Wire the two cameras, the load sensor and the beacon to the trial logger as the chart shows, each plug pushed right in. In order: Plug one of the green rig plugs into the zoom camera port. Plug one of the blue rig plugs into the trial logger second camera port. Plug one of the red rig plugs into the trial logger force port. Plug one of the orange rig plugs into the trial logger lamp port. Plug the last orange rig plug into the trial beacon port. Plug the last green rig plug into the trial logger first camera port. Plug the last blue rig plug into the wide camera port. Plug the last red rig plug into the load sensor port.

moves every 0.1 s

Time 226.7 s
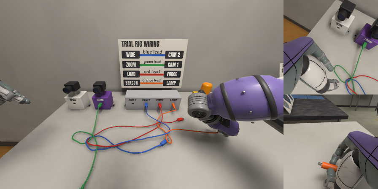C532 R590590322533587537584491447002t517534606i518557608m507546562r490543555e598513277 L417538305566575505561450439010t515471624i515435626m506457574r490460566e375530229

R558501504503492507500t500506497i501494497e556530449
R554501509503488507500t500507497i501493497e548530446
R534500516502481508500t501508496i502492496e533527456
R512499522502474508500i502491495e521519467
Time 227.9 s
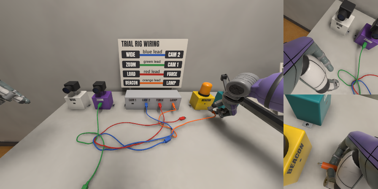C532 R596589348460584536590544496002t517534606i519556608m507546562r490543555e616525261 L417538305566575505561450439010t515471624i515435626m506457574r490460566e375530229

R494499510498503507500
R498500504
Rt501509496i502492495
R500500500501500500500t500506497i501495497
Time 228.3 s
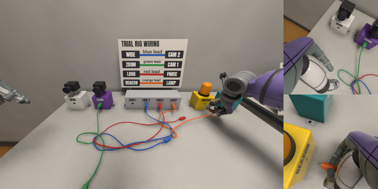C532 R594588351455582536586550493002t517534606i519556608m507546562r490543555e614525264 L417538305566575505561450439010t515471624i515435626m506457574r490460566e375530229

Rt500504498
hold
Ri501495497
hold
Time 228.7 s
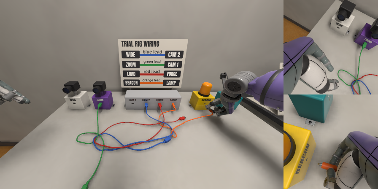C532 R594589351455582536586550494002t517534606i519556608m507546562r490543555e614525263 L417538305566575505561450439010t515471624i515435626m506457574r490460566e375530229

hold
R501500499
hold
hold
hold
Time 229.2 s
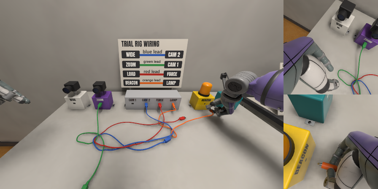C532 R594589350455582536586550494002t517534606i519556608m507546562r490543555e614525263 L417538305566575505561450439010t515471624i515435626m506457574r490460566e375530229

R500499505
R500498509
R499498511
R499499510
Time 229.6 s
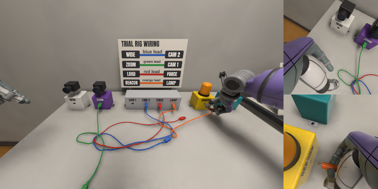C532 R594588353455582536586550494002t517534606i519556608m507546562r490543555e613525265 L417538305566575505561450439010t515471624i515435626m506457574r490460566e375530229

R500499508
R500500506
R500500505
R500500504
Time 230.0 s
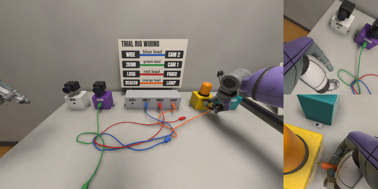C532 R594588356455582536586550494002t517534606i519556608m507546562r490543555e611525268 L417538305566575505561450439010t515471624i515435626m506457574r490460566e375530229

R500500504501501500500
R500500504502501500500
R500500503
R500500502501500500500t501506497i501494497
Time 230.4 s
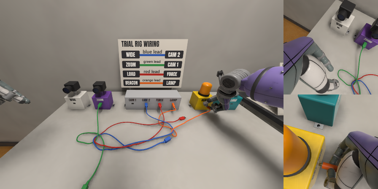C531 R594588358456581538586550493002t517534606i519557608m507546562r490543555e610525268 L417538305566575505561450439010t515471624i515435626m506457574r490460566e375530229

Rt501507497i501493497
Rt502508496i502492496
Rt502511495i502490494m500499501r500500501
R498500503t503517490i503484489
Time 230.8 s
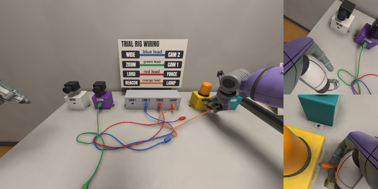C531 R594588358456581538586550494002t516534606i519556608m507546562r490543555e611525268 L417538305566575505561450439010t515471624i515435626m506457574r490460566e375530229

R498499505t504520487i504481486
R498499506t504520487
R498499507t504521487i504480486
R498499508t504520488
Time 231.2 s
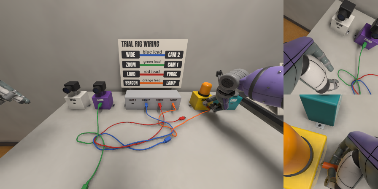C531 R594588358456581538586550493000t516535605i519557608m507545563r490543556e610525269 L417538305566575505561450439010t515471624i515435626m506457574r490460566e375530229

R498499508
R498499509
R498499509
hold
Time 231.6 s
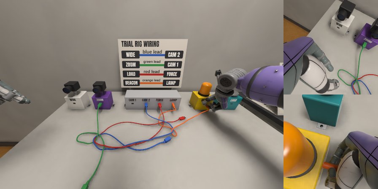C531 R594588360456581538586550493000t516536605i519557608m507545563r490543556e609526271 L417538305566575505561450439010t515471624i515435626m506457574r490460566e375530229

R498498507
hold
hold
R499499501 L504505500501506500500i500501500
R499500497t504515491i504484490 L508511498502512501500
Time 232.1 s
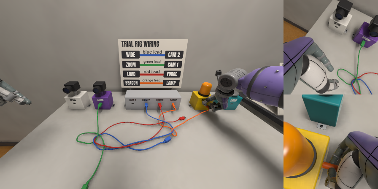C531 R594588360456581539586550493000t516536606i519557608m507545563r490543556e609526270 L418539304566575502558451435010t515471624i515435626m506457574r490460566e375530228

R499500497t501506497i501494497 L511515496503517501500
R499500499t499500500i500501500 L514518494504521500500
Rt499499500 L517521493505525500500
R500500499t499498500i500501500 L518523493505527500500
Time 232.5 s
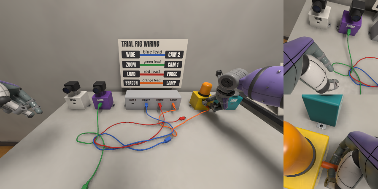C532 R594588359456581538586550494003t516534606i518559608m507545563r490543556e610526269 L425547301563576485534456417010t515471624i515436626m506457574r490460566e375532225

R501499498t499497500i500501500 L520525493505529499500
R502496497t499494500i499506499m500500502r500499501 L520525492505530498500
R504491495t501494501i499508499m500499506r500498505 L520525491506530498500
R506487492t502498500i500505499m500498507r500497506 L521524492506529497500
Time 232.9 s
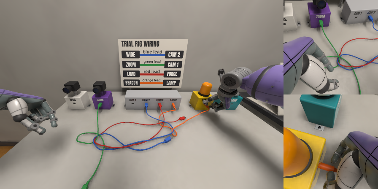C532 R595585357456581538586550494012t516528606i517565608m507544567r490542559e611525268 L433558297554577465494463407010t515471624i515436626m506457574r490460566e375533225

R508482489i500501500m499499507r500498506e507491489 L521525492505530496500
R509479486500499500500t501501500m499500505r500499505 L521524492504529496500
R504477481501495500500 L521524491504529496500
R499476475502490500500 L521525491503529496500
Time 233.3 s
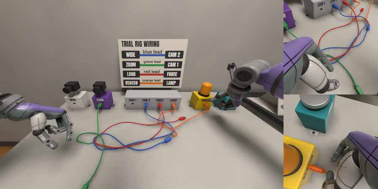C532 R597577350454581537587550498011t517529606i518565608m506543573r490540565e615522261 L441568293540577449454469417010t515471624i515436626m506457574r490460566e375534231

R495472468502485500500 L521525491503530495500
R493469463502483501500e511501480 L521525491503530495500e506501529
R492467462503482501500m500500501e516509465 L521524491502529495500
R492466460504482502500e515512463 L521523492501529495500
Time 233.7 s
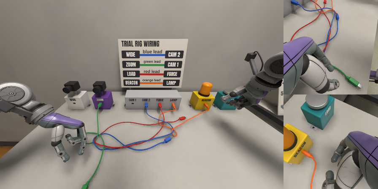C532 R594563335446579529584550521011t517529607i518565608m506543574r490540566e622524247 L450578289520576438421476444010t515471624i515436626m506457574r490460566e378534243

R493466460503481502500e512512467 L520523492500527495500
R492467461502481502500e508510473 L517520492500523495500
R492467461502482502500 L513515494500518496500
R492466461502482502500 L510512495500514497500
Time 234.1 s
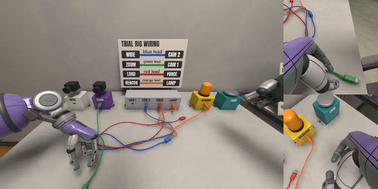C532 R591551320439577519576550542010t517529606i518565608m506543574r490540566e626528234 L455586286506575434406481470010t515471624i515436626m506457574r490460566e383537256

R493470466502483502500 L506506497500508499500
R494474470502485502500
R495480478501489502500
R496485484500492501500
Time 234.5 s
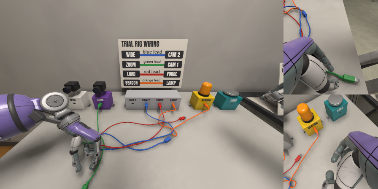C532 R588540307435575508565550558010t517529606i518565608m506543574r490540566e627530227 L457587285502575434404482477010t515471624i515436626m506457574r490460566e384538259

R498492492500495501500
hold
R500500500
hold
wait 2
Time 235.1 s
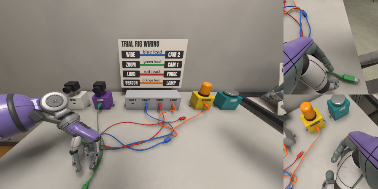C532 R588538304434575505562550561010t517529606i518565608m506543574r490540566e627530227 L457587285502575434404482476010t515471624i515436626m506457574r490460566e384538258

L501501494
L503502487
L504503483501501499500
L504504482
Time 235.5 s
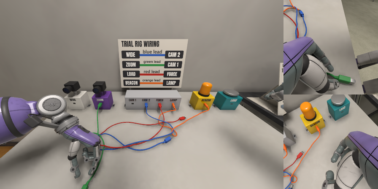C532 R588538304434575505562550561010t517529606i518565608m506543574r490540566e627530227 L457588282502575434404482477010t515471624i515436626m506457574r490460566e383538256

L503507483
L503510485
L502512491
L501512496
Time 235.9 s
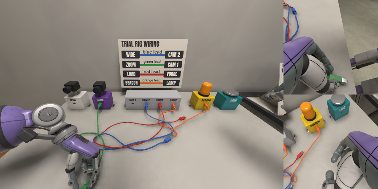C532 R588538304434575505562550561010t517529606i518565608m506543574r490540566e627530227 L459591275502576435404483477010t515471624i515436626m506457574r490460566e381539253

L500510499500501500500
L500507500
L500504500
hold
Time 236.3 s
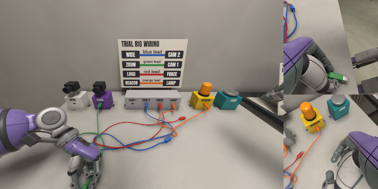C531 R588538304434575505562550561010t517529606i518565608m506543574r490540566e627530227 L459594275502576435404484478009t515471624i516437625m506457574r490460566e382540254

Li499499500
Lt500495500i499504500
hold
Lt500495500i500504500
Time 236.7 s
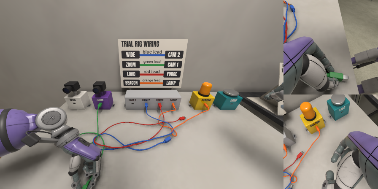C532 R588538304434575505562550561010t517529606i518565608m506543574r490540566e627530227 L459594275502576435404484478005t515468625i516440625m506457574r490460566e382540254

Lt500498499i500499500
Lt501493498i501505499m500500499r500500499
Lt501488496i501510496m500500497r500500497
Lt502485495i502514495
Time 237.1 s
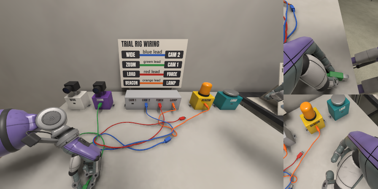C532 R588538304434575505562550561010t517529606i518565608m506543574r490540566e627530227 L459595275502576435404484478002t515466624i516441625m506457573r490460565e382540254

Lm500500497r500500497
L499499500t501486496i502512496m500500497r500500497
L499496500m500500497
L499490500t501489497i502510497m500500497r500500497
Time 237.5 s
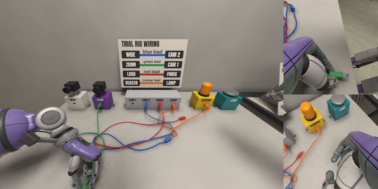C532 R588538304434575505562550561010t517529606i518565608m506543574r490540566e627530227 L459594275502576435404483478001t515465624i516441625m506456569r490460561e382540253

L500483500t500494498i500506498m500500497
L500480500t500495499i500505499m500500497r500499498
L500480500
L500483500t500494498m500499498r500499499
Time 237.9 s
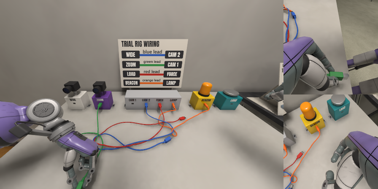C532 R588538304434575505562550561010t517529606i518565608m506543574r490540566e627530227 L459586275502576435404483478002t515466624i516441625m506456565r490459558e381538252

L500487500m500499499r500499499
L500491500
hold
hold
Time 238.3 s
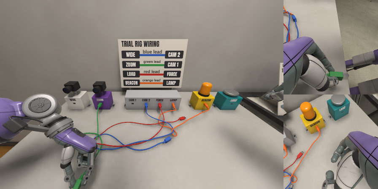C532 R588538304434575505562550561010t517529606i518565608m506543574r490540566e627530227 L459583275502576435404483478002t515465624i516441626m506455565r490458557e381537252

hold
B500498500
B499493500
B499486500
B498479501
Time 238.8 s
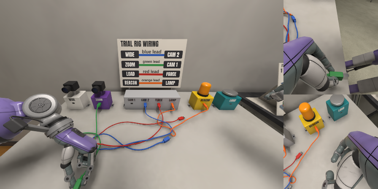C532 R588537304434575505562550561010t517529606i518565608m506543574r490540566e628530227 L459583275502576435404483478002t515465624i516441626m506455565r490458557e381537252

B498473501
B498469501
B498467501
B498466501
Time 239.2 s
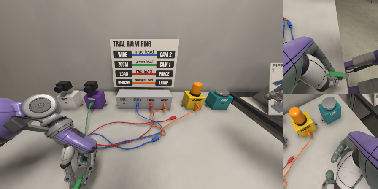C532 R588538304434575505562550561010t517529606i518565608m506543574r490540566e627530227 L459583275502576435404483478002t515465624i516441626m506455565r490458557e381537252

B498468501
Lt499495499i501506498m500500501r500500501 B498471501
B498476501
B498482500
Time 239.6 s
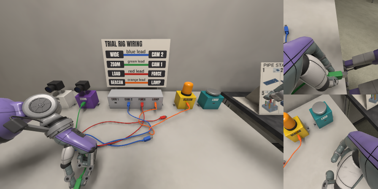C532 R587538304434575505562550561010t517529606i518565608m506543574r490540566e627530227 L459583275502576435404483478002t515466624i516442625m507455565r490458558e381537252

B499489500
hold
hold
hold
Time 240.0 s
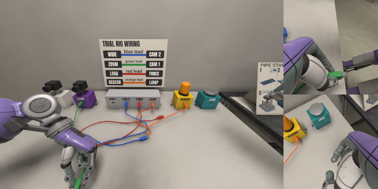C532 R588538304434575505562550561010t517529606i518565608m506543574r490540566e627530227 L459583275502576435404483478002t515466624i516442625m507455565r490458558e381537252

hold
hold
hold
hold
hold
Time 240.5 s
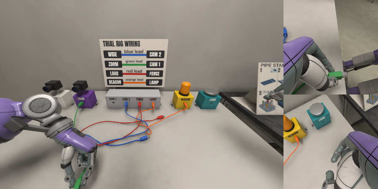C532 R588538304434575505562550561010t517529606i518565608m506543574r490540566e627530227 L459583275502576435404483478002t514466624i516442625m507455565r490458558e381537252

hold
hold
L500500505500494499500
L501500511500488498500t501491497i501508497m500500499r500500499
L501500515500482497500t501490497m500500498r500499498
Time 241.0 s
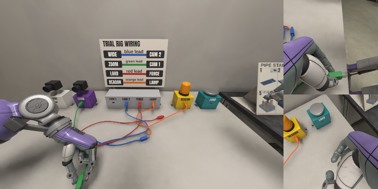C532 R588538304434575505562550561010t517529606i518565608m506543574r490540566e627530227 L459583277508576435406484470002t514466624i516442625m507455565r490458558e380537251

L501500518500478496500t501489497i501509497
L501500522500474496500t501490497
L502500524500471496500i502510497m500500499
L503500524501470495500t501489497i502511497
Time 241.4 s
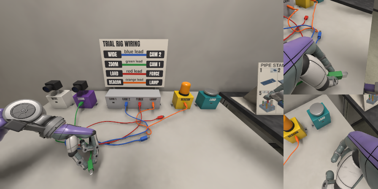C532 R588538304434575505562550561010t517529606i518565608m506543574r490540566e627530227 L461582287538574444425490435002t515465624i516442625m507455563r490457556e378538243

L503500523502470495500t501487496i502513495
L503500523503469495500t502485495i503515494
L503501523503470496500t502482494i503517493
L504501522503471497500t502480492i503519492
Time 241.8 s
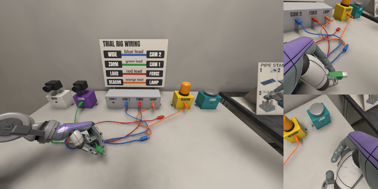C532 R588538304434575505562550561010t517529606i518565608m506543574r490540566e627530227 L463583297560572466455496411001t515465624i517442625m507455563r490457556e376537235

L505501521503471497500t503478491i503521491r500500499
L506500522501473498500
L507499524498476499500
L508500528496476500500
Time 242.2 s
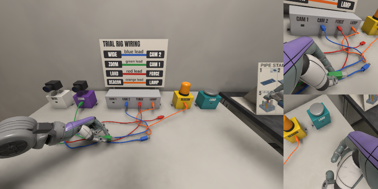C532 R588538304434575505562550561010t517529606i518565608m506543574r490540566e627530227 L466583309570571494495496400000t514464624i516442625m507455563r490457555e376538236

L509501533495473501500e509502535
L510500537494470500500
L508499539494469499500
L506500538493470498500
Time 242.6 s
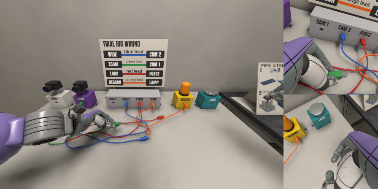C532 R588538304434575505562550561010t517529606i518565608m506543574r490540566e627530227 L469583325569570517537486408000t514464624i516442625m507455563r490457555e381540251

L503500534491471497500
L500501528488473495500
L497502521485475491500
L494502515483478488500e510497515
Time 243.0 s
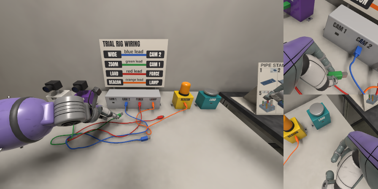C532 R588538304434575505562550561010t517529606i518565608m506543574r490540566e627530227 L469583336567568529565465432000t514464624i516442625m507455563r490457555e388542265

L492501511483480486500e505496508
L490501510484479484500e504498505
L490502508486480483500e500501500
L489503508488480481500e497504495
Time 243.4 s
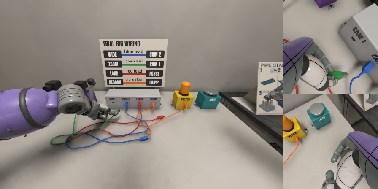C532 R588537304434575505562550561010t517529606i518565608m506543574r490540566e627530227 L465583341573558536568437463000t514464624i516442625m507455563r490457555e390541267

L489504508492482479500e493507489
L489504509495485476500e490507484
L489506509499489472500t504480492i504521491e488509479
L491505510501492471500t503481493i503520492
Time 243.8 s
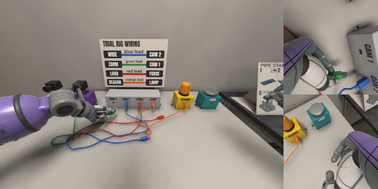C532 R588538304434575505562550561010t517529606i518565608m506543574r490540566e627530227 L461585345581531549545413480000t515464624i516442625m507455563r490457555e386544261

L491506510498493471500t504479492i504521491
L492504510494493472500
L492503510488492475500t503479492
L493502511484492479500
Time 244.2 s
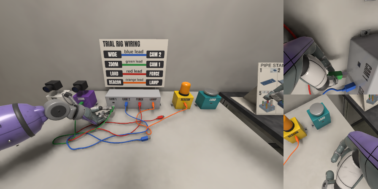C532 R588538304434575505562550561010t517529606i518565608m506543574r490540566e627530227 L458585350582506556511401495000t515464624i516442625m507455563r490457555e384548257

L495501510481492485500
L496500508480493491500
L497498506482495495500
L498499505487497498500
